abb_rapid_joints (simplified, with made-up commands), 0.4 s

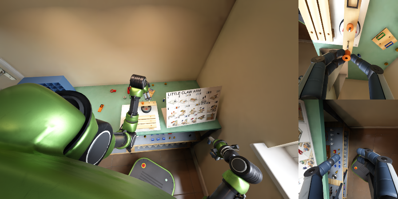R joints 17 -20 142 35 -83 129, 400 -241 904, 26 -1 -97, -75 -63 -19, 41, tips 0 -30 145, 12 28 147, -12 29 147. L joints 10 12 128 -2 -99 -153, 528 265 981, 13 -25 -96, 84 53 -3, 11, tips 0 13 146, 12 -16 146, -12 -13 147. Torso joints 579. Base. Camera 99 35 1577, 54 28 -79, 46 -89 0
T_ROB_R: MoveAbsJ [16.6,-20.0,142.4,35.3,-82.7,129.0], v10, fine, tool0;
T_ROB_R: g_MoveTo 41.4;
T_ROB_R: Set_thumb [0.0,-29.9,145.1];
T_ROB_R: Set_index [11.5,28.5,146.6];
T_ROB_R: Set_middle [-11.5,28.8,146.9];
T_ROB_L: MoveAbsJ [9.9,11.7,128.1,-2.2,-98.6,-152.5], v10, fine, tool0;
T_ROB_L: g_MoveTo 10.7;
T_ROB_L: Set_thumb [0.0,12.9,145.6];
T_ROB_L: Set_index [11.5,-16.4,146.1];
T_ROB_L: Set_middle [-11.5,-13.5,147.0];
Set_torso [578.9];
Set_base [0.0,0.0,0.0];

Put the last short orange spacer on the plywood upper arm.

T_ROB_R: g_MoveTo 41.7;
T_ROB_R: Set_thumb [0.0,-29.2,145.1];
T_ROB_R: Set_index [11.5,28.6,146.5];
T_ROB_R: Set_middle [-11.5,29.5,146.8];
T_ROB_L: MoveAbsJ [6.4,11.3,126.5,-8.4,-97.5,-154.6], v80, fine, tool0;
T_ROB_L: g_MoveTo 0.0;
T_ROB_L: Set_thumb [0.0,9.8,144.5];
T_ROB_L: Set_index [11.5,-13.1,145.1];
T_ROB_L: Set_middle [-11.5,-11.0,146.4];
Set_base [-0.1,0.0,0.0];
